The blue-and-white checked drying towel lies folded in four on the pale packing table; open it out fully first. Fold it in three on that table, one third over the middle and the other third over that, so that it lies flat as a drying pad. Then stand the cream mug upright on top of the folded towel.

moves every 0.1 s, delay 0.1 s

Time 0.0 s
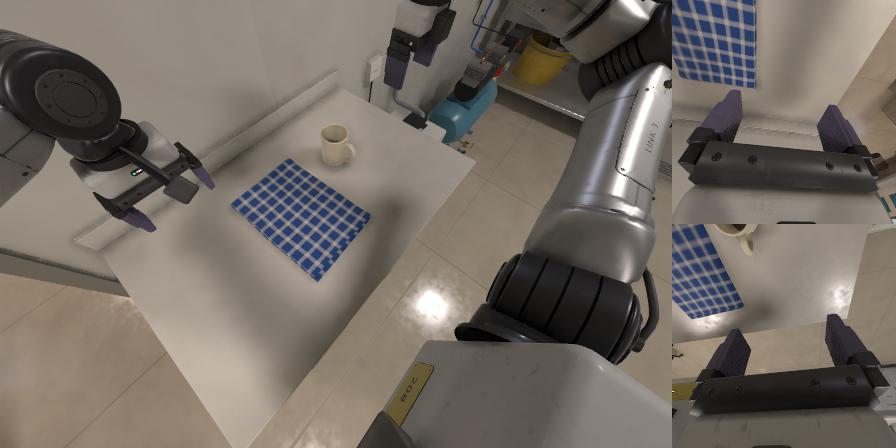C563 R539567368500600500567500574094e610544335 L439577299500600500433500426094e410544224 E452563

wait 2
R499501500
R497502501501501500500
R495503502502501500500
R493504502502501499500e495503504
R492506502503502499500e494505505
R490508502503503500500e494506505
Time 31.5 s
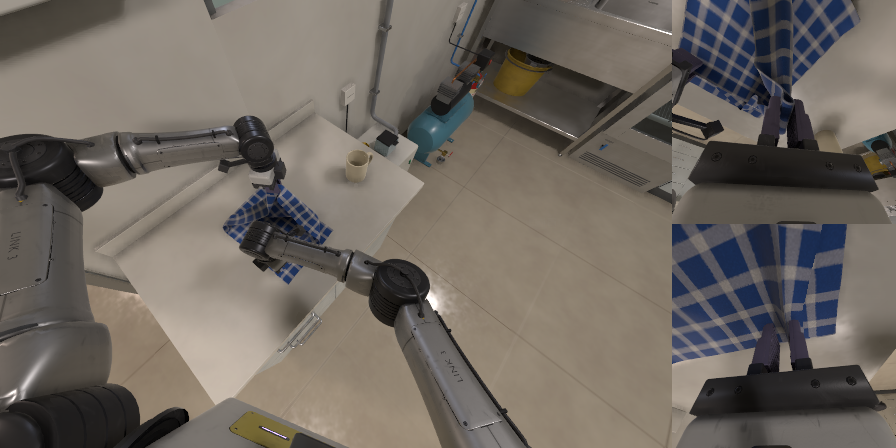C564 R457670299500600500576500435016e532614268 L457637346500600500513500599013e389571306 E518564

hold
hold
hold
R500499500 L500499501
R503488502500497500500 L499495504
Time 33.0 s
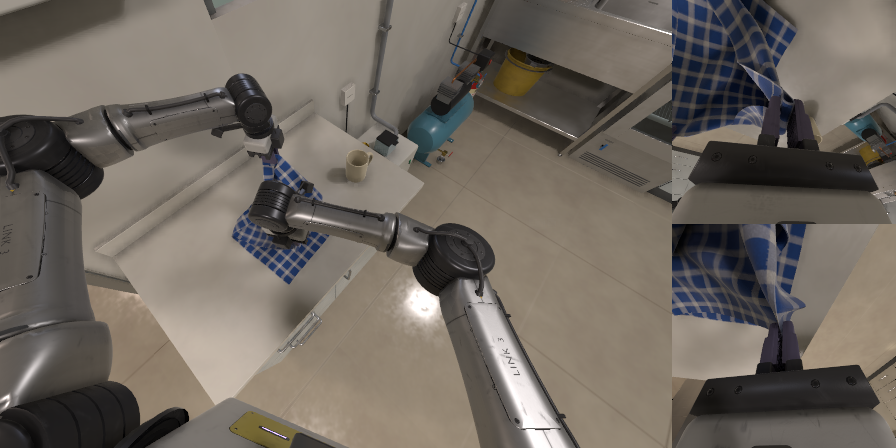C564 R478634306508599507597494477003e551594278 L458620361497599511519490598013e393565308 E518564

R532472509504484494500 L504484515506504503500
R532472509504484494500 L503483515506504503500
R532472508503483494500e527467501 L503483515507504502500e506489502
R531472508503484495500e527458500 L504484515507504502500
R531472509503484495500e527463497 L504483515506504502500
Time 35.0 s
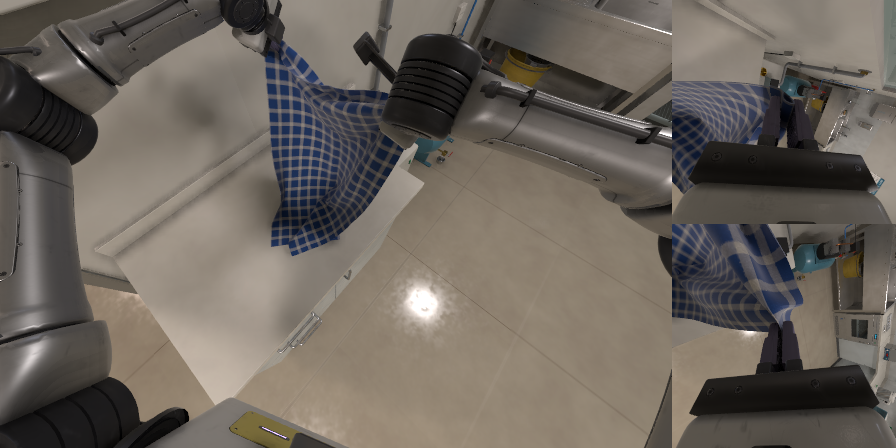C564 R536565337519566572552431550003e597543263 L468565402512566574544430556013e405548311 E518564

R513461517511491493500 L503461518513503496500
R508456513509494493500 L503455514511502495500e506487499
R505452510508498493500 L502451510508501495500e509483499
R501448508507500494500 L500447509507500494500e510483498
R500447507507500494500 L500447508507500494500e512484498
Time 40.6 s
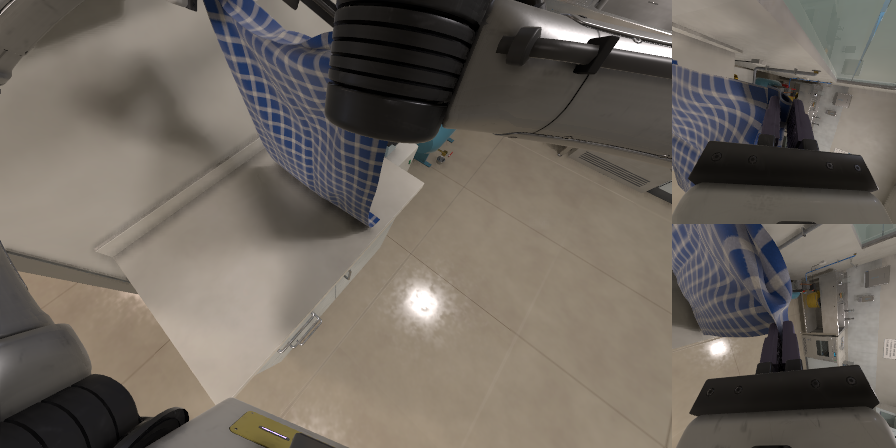C564 R516544322516551585539418542003e588528263 L446543387516550585539418542013e380546297 E518564

R478542476495502503500 L478543475494502503500
R478542476495501503500e483514513 L477542476494502503500
R478542476494501504500e482516513 L478543476494501504500
R478542476493501505500e481517513 L479543476493501505500
R478543476492501505500e480508510 L479543476492501505500
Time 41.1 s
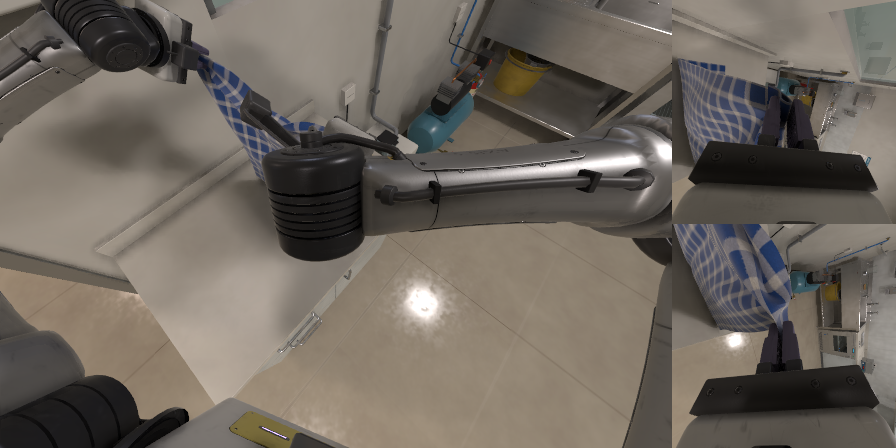C564 R503569307514561578546426549003e577538272 L432569372514561578546426549013e364557283 E518564

R479543476491501505500e480509509 L478543476491501505500
R479543476491501506500e481519511 L478543476491501505500
R479543477491501506500 L479543477491501506500
R479543476491501505500 L479543477492501506500
R478543476492501506500 L479544476492501505500
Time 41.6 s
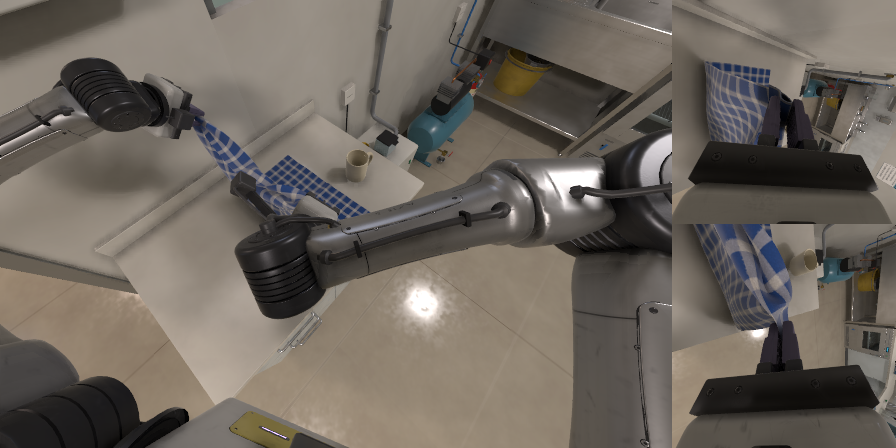C564 R491593294509574567554440559003e566549278 L421592359508573567554440559013e355564272 E518564

R478543476492501506500 L479543476491501505500
R479543476491501506500 L478543476491501506500
R479543477491500505500 L478543476491501506500
R479542477492500505500 L479542476492501505500
R480540477492501506500 L480540478492501505500
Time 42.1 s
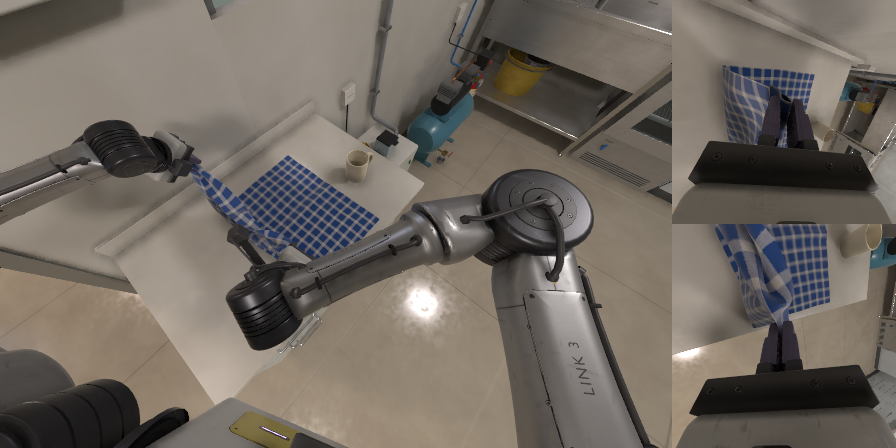C564 R479616281502584554560456566003e555569281 L409616346502584555561456566013e350569262 E518564

R484533481493501505500e486527499 L484533482494501505500
R488524486495500503500e489517499 L489524487495500503500
R494512493 L494512493
R498504498499500501500 L498504498499500501500
R500500500 L500500500
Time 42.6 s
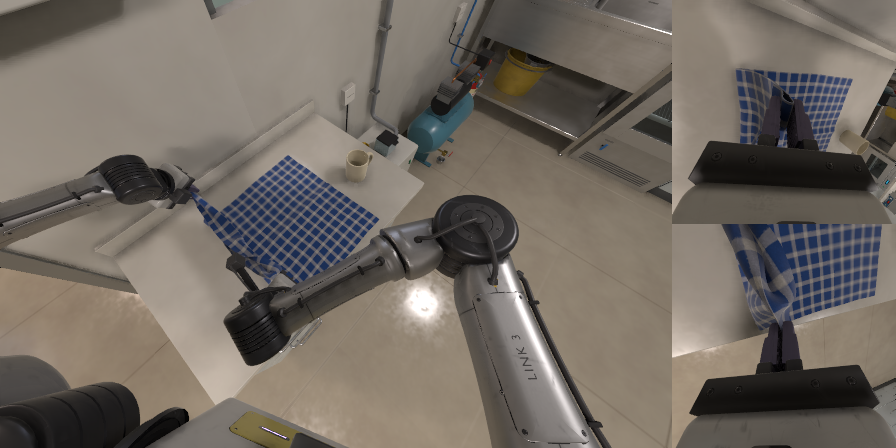C564 R472630274497588547564466569003e550577281 L402629339497588547563465569013e349570259 E518564

hold
hold
hold
B499501500
B490505500
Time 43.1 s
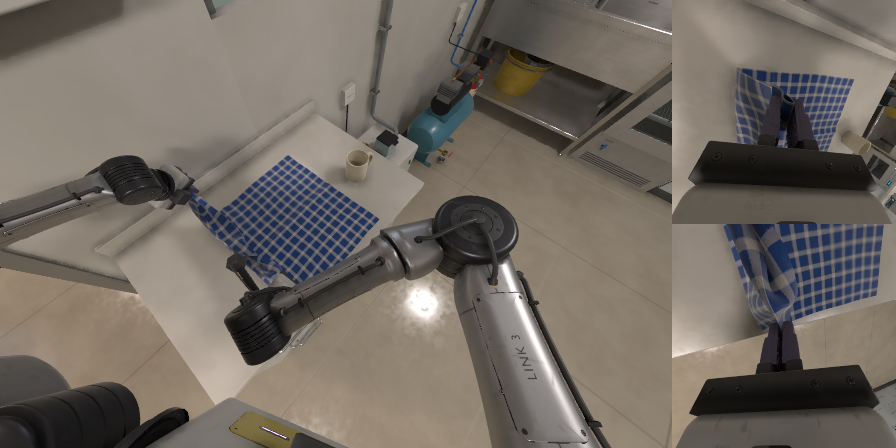C564 R472630274497588547564466569003e550578281 L402630339497588547564466569013e349570259 E518564

B476511500
B463516500
B456519500
B457520500
B466516500
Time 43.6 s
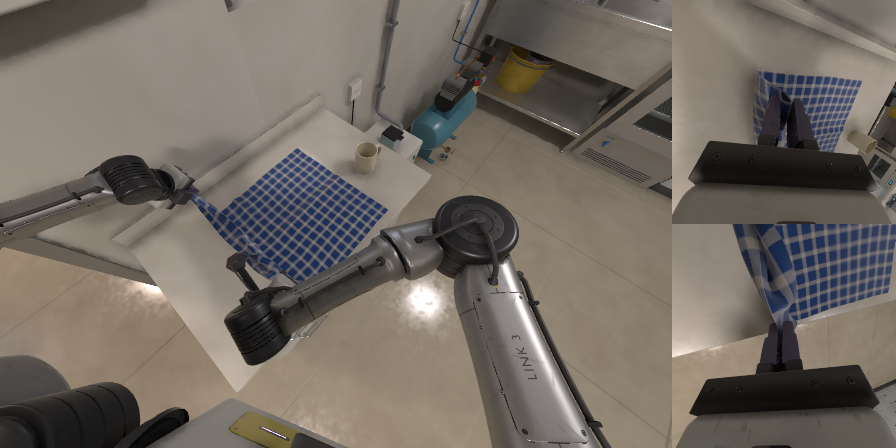C564 R472630274497588547564466569003e548577279 L402630339497588547564466569013e347570258 E518564

B480509500
hold
hold
hold
hold
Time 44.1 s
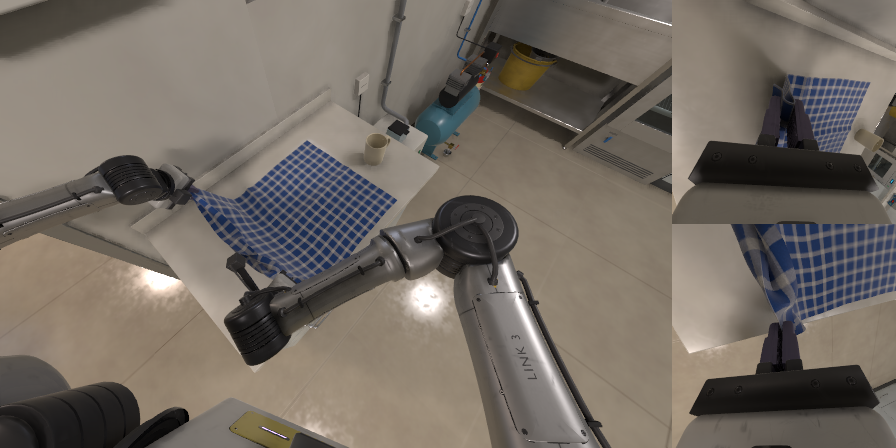C564 R472630274497588547564466569003e550578281 L402629339497588547564465569013e349570259 E518564

hold
hold
hold
R497507496 L497508496497500503500
R493516492499500501500 L493516492493500506500
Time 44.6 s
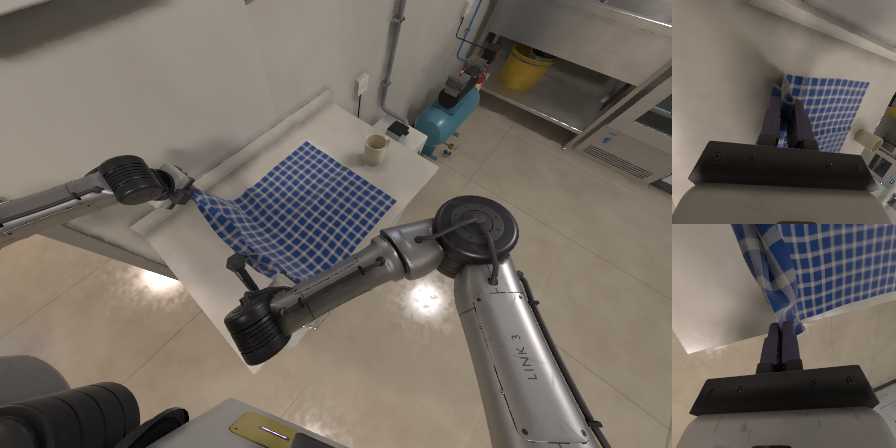C564 R472630274497588547564466569003e549578281 L402630339496588547564466569013e349570260 E518564

R490523489498500502500 L490523489490500509500
R488526488 L488527487489500510500
R488528487499500501500 L487529486488500511500
R487529485498500502500 L487529485487500511500
R487529486498500502500 L488529486487500511500
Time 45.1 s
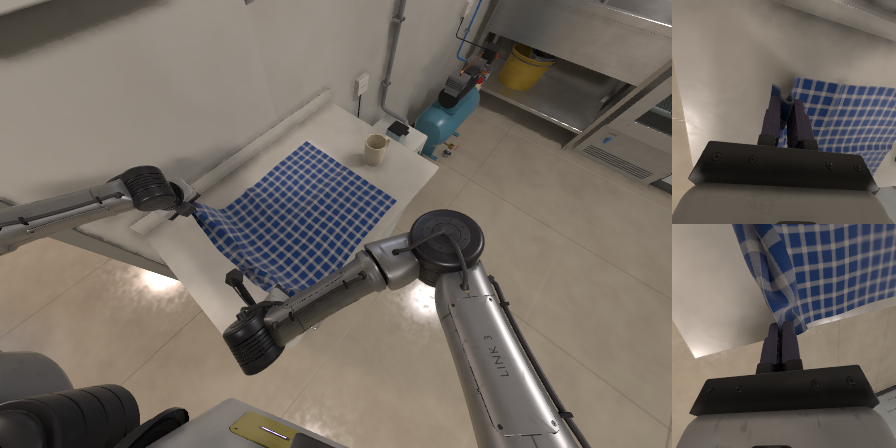C564 R466643267495589545565469570003e542589279 L396644332480594529568493573013e352571266 E518564

R488528486498500502500e490529491 L488528486488499511500
R488527487498500502500e495539487 L488527487488500511500
R489526487498500502500e496543483 L489525487489500510500
R490522489e496534485 L490521489493500507500
R492519490e495526487 L492518491496500504500
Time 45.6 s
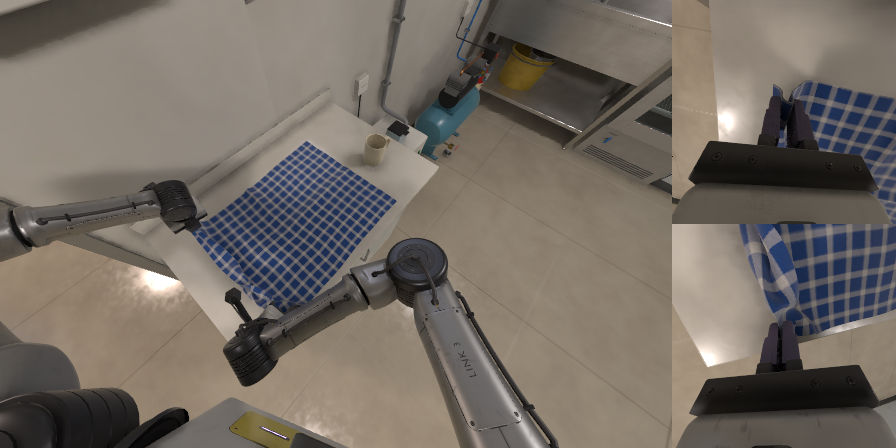C564 R460658260492591541566474571003e538608272 L389658325461592508566522572013e356574273 E518564

R491518490e495525486 L492517492498500502500
R491518490e494522487 L492517492
R491517490e495522486 L493516491
R493516492e497522485 L493515492499500501500
R496510495e499514490 L496509496
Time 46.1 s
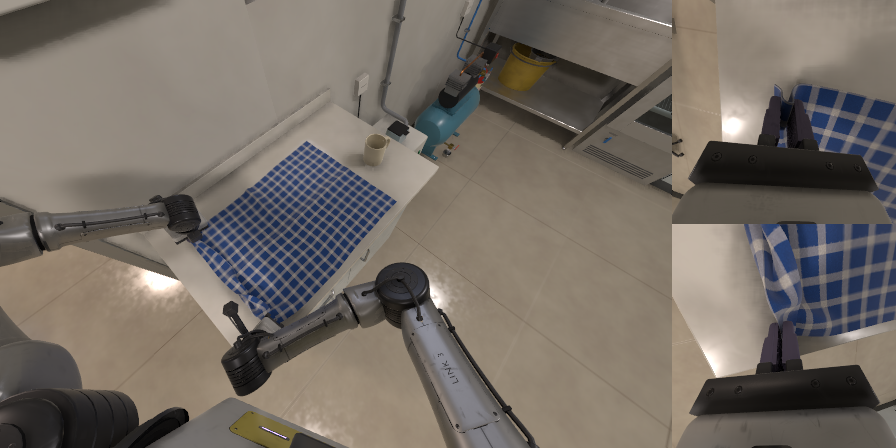C564 R455668255491591541566474571003e535621264 L385668320458591506566526571013e357576274 E518564

Re500505497 L499503499500500500500
L500500500
hold
R500500499500500500540 L500499500500500500533
R500500500500500500540
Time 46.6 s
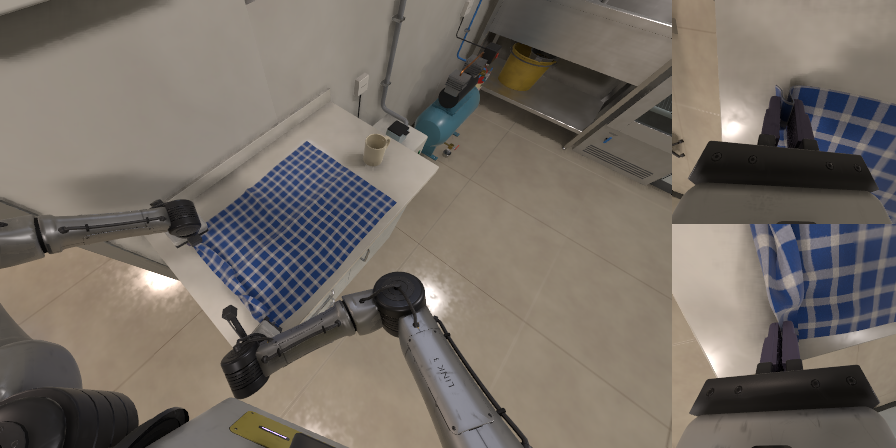C564 R454670254492591541566474571003e535622263 L384669320458591505566526571013e357576274 E518564

R500500500500500500540 L500500500
R500500500500500500540
R500500500500500500540
R500500500500500500540
R500500500500500500538
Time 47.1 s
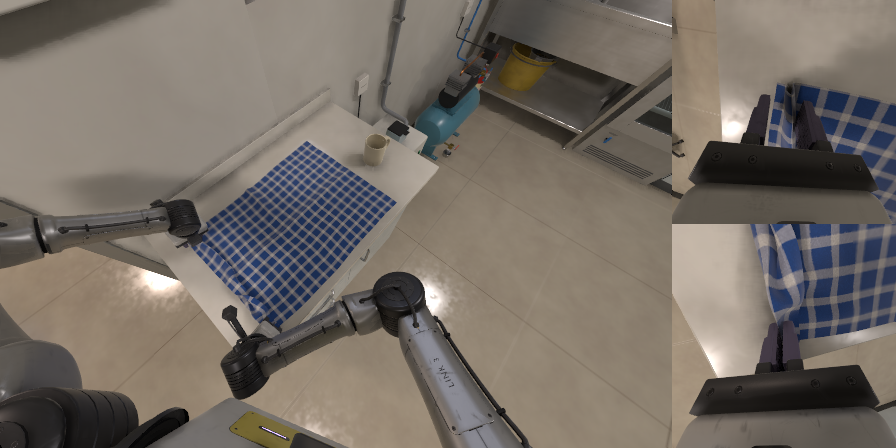C564 R454670254492591542566474571008e535622263 L384669320458591505566526571039e357576274 E518564

hold
hold
hold
L500500500500500500494
R500500500499500501500 L500500500501500499500
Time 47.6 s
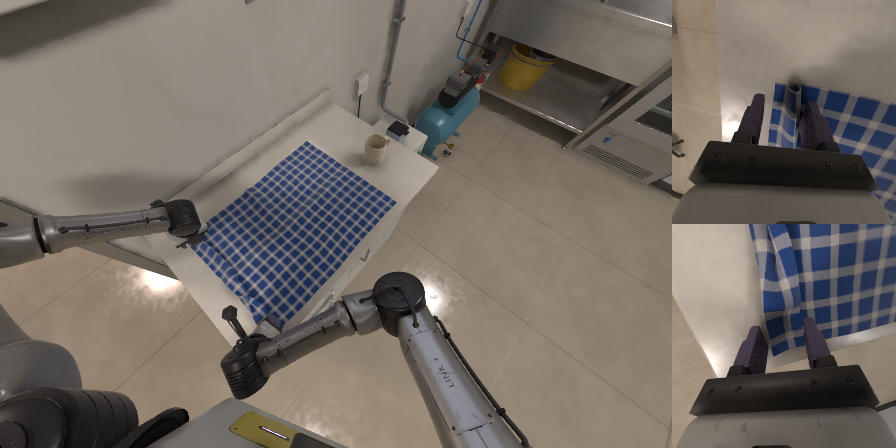C564 R454670254492591542566474571046e535622263 L384669320458591505566526571046e357576274 E518564

R499499499498500502500 L499500499503500497500
R499495499495500502500 L497496497504500496500
R499491500492500501500 L494490495505500495500
R500488502491501501500 L492487494506500495500
R500488502491501501500 L492486494506500495500
